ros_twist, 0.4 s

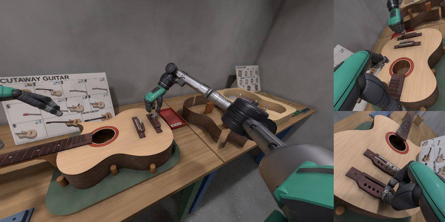R 565 -206 994, -8 0 -100, -2 100 0, 0, tips 15 37 125, 16 57 126, 7 44 67, -10 41 59, -22 40 54. L 483 154 1102, -6 -27 -96, -53 82 -20, 96, tips 15 12 123, 21 -106 124, 4 -106 125, -13 -107 122, -28 -104 102. Base. Camera 145 -42 1304, 74 -41 -54, -45 -89 6

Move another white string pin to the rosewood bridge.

right_twist: {linear: {x: 0.000, y: 0.000, z: 0.000}, angular: {x: 0.00, y: 0.00, z: 0.00}}
right_gripper: {position: 0.005}
right_thumb: {thumb_x: -0.001, thumb_y: -0.015, thumb_z: 0.000}
right_index: {index_x: -0.002, index_y: 0.015, index_z: 0.000}
right_middle: {middle_x: 0.000, middle_y: 0.000, middle_z: 0.002}
right_ring: {ring_x: 0.000, ring_y: 0.000, ring_z: 0.002}
right_little: {little_x: 0.000, little_y: 0.000, little_z: 0.002}
left_twist: {linear: {x: 0.000, y: 0.000, z: 0.000}, angular: {x: 0.00, y: 0.00, z: 0.00}}
left_gripper: {position: 0.096}
left_thumb: {thumb_x: 0.000, thumb_y: 0.000, thumb_z: 0.000}
left_index: {index_x: 0.000, index_y: 0.000, index_z: 0.000}
left_middle: {middle_x: 0.000, middle_y: 0.000, middle_z: 0.000}
left_ring: {ring_x: 0.000, ring_y: 0.000, ring_z: 0.000}
left_little: {little_x: 0.000, little_y: 0.000, little_z: 0.000}
cmd_vel: {linear: {x: 0.000, y: 0.000}, angular: {z: 0.000}}
